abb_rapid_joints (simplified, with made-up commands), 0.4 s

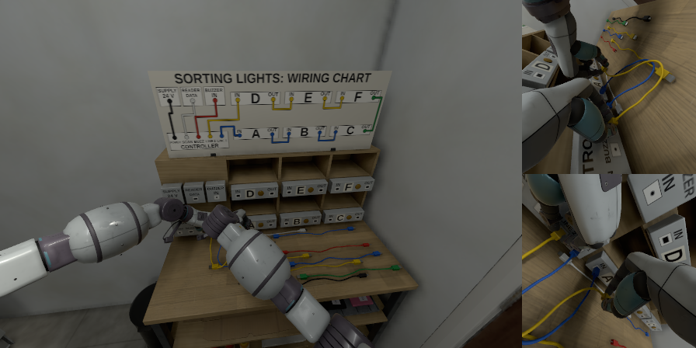R joints 51 0 -47 88 -20 -96 31, 752 53 79, 10 -44 -89, 99 1 11, 2, tips 22 42 153, 24 72 155, 9 56 78. L joints 75 51 -78 88 90 -36 -65, 790 219 61, 47 4 -88, -13 99 -2, 1, tips 24 -43 153, 27 -73 156, 9 -56 78. Torso joints 539. Base. Head 0 29. Camera 157 0 695, 88 0 -48, 0 -100 0
T_ROB_R: MoveAbsJ [50.7,0.4,-46.6,87.6,-20.0,-95.8,30.6], v10, fine, tool0;
T_ROB_R: g_MoveTo 1.9;
T_ROB_R: Set_thumb [21.9,41.8,153.3];
T_ROB_R: Set_index [24.0,72.4,155.3];
T_ROB_R: Set_middle [8.9,56.0,78.4];
T_ROB_L: MoveAbsJ [75.2,50.8,-77.6,88.2,89.8,-35.6,-64.7], v10, fine, tool0;
T_ROB_L: g_MoveTo 0.8;
T_ROB_L: Set_thumb [23.6,-43.3,153.1];
T_ROB_L: Set_index [26.6,-73.1,155.6];
T_ROB_L: Set_middle [8.7,-56.0,78.4];
Set_torso [539.5];
Set_base [0.0,0.0,0.0];
Set_head [-0.1,28.7];

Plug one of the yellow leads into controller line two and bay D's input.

T_ROB_R: MoveAbsJ [50.7,0.4,-46.6,87.7,-20.0,-95.8,30.6], v10, fine, tool0;
T_ROB_R: g_MoveTo 0.0;
T_ROB_R: Set_thumb [25.0,57.2,148.7];
T_ROB_R: Set_index [26.5,56.9,150.4];
T_ROB_R: Set_middle [8.9,55.9,78.5];
T_ROB_L: MoveAbsJ [75.2,50.8,-77.7,88.5,89.9,-35.7,-64.6], v10, fine, tool0;
T_ROB_L: g_MoveTo 2.4;
T_ROB_L: Set_thumb [23.3,-42.3,153.1];
T_ROB_L: Set_index [26.2,-74.3,155.7];
T_ROB_L: Set_middle [8.7,-55.3,79.0];
Set_base [-0.2,0.0,0.0];
